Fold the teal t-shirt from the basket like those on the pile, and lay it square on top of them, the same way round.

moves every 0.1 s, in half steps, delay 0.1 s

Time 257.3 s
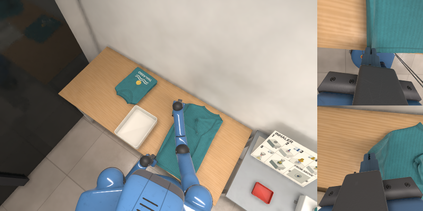C564 R546860424518585550595499469003e542827316 L492881310524595518577492437002e427862250

R554464474498506501500 L525486483497500495500
R559470470498506501500 L525488483496502495500
R558476468498508501500 L526490481495502494500
R556480469498508501500 L528492480495502494500
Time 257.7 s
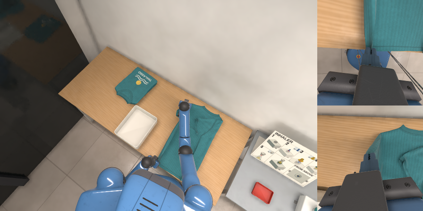C564 R558851418519585549593500464003e547830315 L497877306528595516576488437002e428863253

R547486473 L524494484496500495500
R533492482498504501500 L517496490496500497500
R518496491 L508498494
R505498497
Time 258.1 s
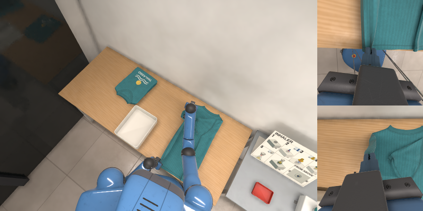C564 R569848412520586547592500460003e552832313 L502876303531594513576484437002e429863255

R499500498499500498500
hold
hold
hold
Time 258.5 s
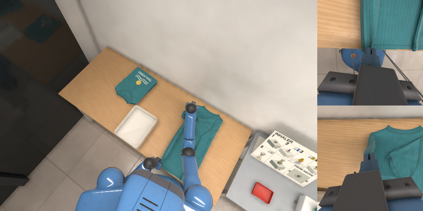C564 R569848412521586547592500460003e552832313 L502876303531594512575483437002e429863255

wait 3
R500498500
hold
R506500495 L504500498
R520500486 L509500496
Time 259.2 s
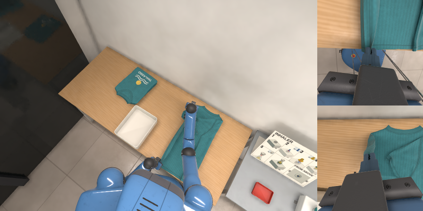C564 R569848412521586546592499460003e552832313 L502876303531594512576483437002e429863255

R535502476 L514500491497502499500
R550504465 L520500486495502498500
R558508459497502499500 L524502482
R562510459 L526502481496502497500
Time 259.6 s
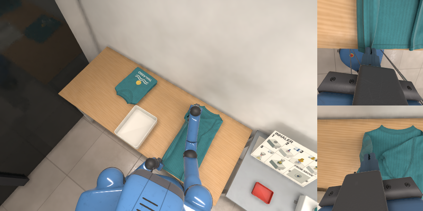C564 R578849406521586546592499460003e555835309 L506876300532594510575481436002e430863257

R564516463496500497500 L525504483495502498500
R561528464496498497500 L525510483494502501500
R555538467496496497500 L524516484494502501500
R552544469496496495500 L522520485496504500500
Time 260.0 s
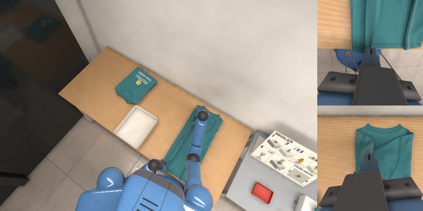C564 R591854397522587544592497461003e561840304 L512878297532594507574479436002e433864259

R546548471494496496500 L522522485496504502500
R543554473494494496500 L520522486497502504500
R540560477494494496500 L519520489497502504500
R536562478494494496500 L515522490495502504500
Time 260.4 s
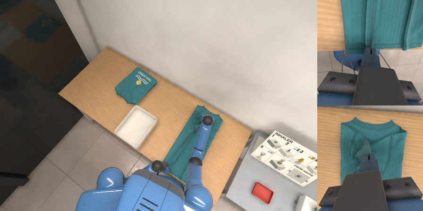C564 R601865391522588541593493465003e564844298 L516883294530595504573479435002e434864261

R531564481494492496500 L514524491495504504500
R528566484493492499500 L512522492497504504500
R521562488493494499500 L508518494499502503500
R513550489 L505514497499502503500
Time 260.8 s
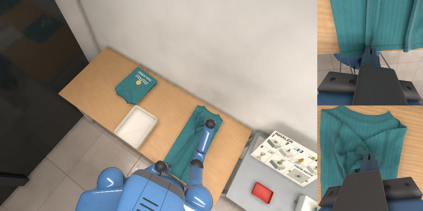C564 R608880387521590538595490471003e567847294 L519888292527596500572480434002e436864262

R507532492497498499500 L504510498499502503500
R503512496
hold
hold
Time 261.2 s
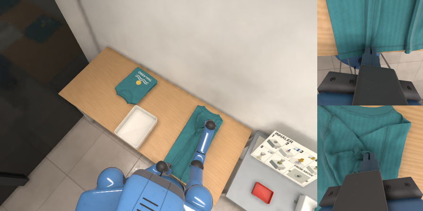C564 R610886386521591536595489472003e567847292 L520890291526597500572481433002e437864262

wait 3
R500500500
R502500499
R506504495 L501504497
R512506492 L503508496
R513508489 L503508496
R513508489500498500500 L502508499
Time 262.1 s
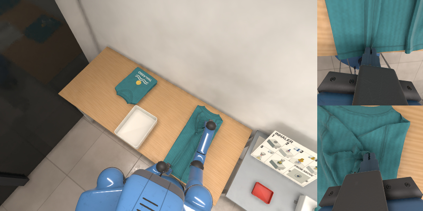C564 R611887385521591536595489472003e567848292 L520891291526597500572481433002e437864262

R512508492 L502508499
R508506494 L501506497
R505502496
hold
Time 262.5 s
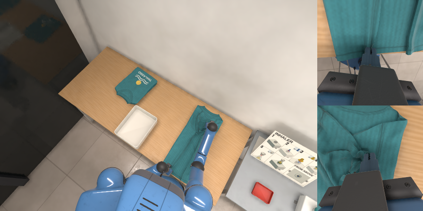C564 R613888384521591537596489473003e568848290 L521892291526597500572481433002e436864262

L502500499
hold
L500500500
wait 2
R500502500499500498527 L502500499500500500528
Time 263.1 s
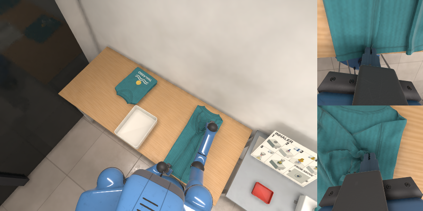C564 R613888383521591537596489473003e568848290 L521892291526597500572481433002e436864262

R502506499 L502502499
hold
hold
hold
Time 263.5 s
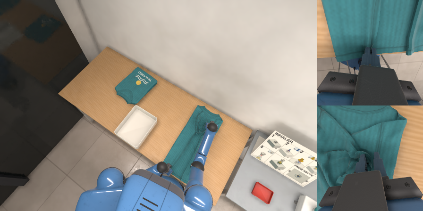C564 R614889383522591536596488473027e568848290 L521893291526597500572481433002e437864262

L500498500
R499494498 L500494500
R499486498 L500486500
R499476498 L499474503500500496500
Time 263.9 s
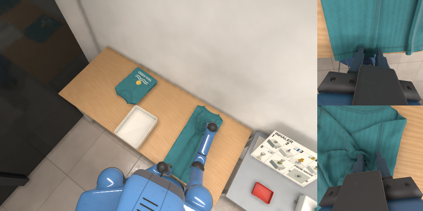C564 R614889383522591536596488473030e568848290 L521892291526597500572481433030e437864262

R499466498502502499500 L500464504501504493500
R494460501503500501500 L498460510500506491500
R486456502505500502500 L497458512500508491500
R482456504505500502500 L494462516501506493500
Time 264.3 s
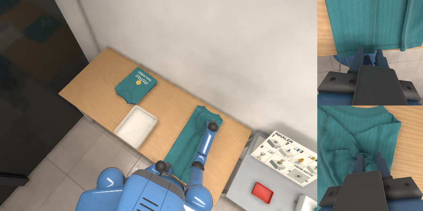C564 R613882383522590537595488473030e568848290 L521885292530595499569477432030e437864262

R484462503505498502500 L493470517500502496500
R491476504 L494482512
R496492502 L498494505
hold
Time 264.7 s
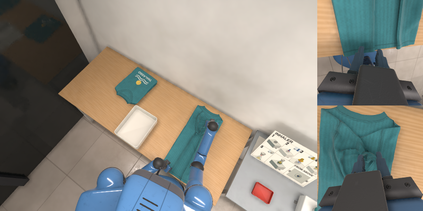C564 R610874384521589541596490473030e568848291 L519879295534594499567475430030e439864263

hold
hold
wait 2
R485500511500494500512
R467502524499488503500
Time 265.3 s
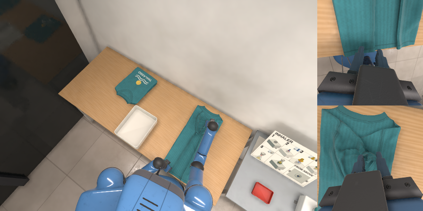C564 R610874384520589541596490473030e568848291 L519879295534594499567475430030e439864263

R450506539499478503500
R440510551497472504500
R437514554498468505500
R440518551498466505500
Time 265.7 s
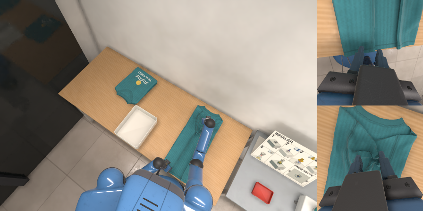C564 R600876392512590542599492488042e566845295 L519879295534594499567475430030e439864263

R447520543498468505500
R454520538498470505500
R461524534498470505500
R468528531498472505500
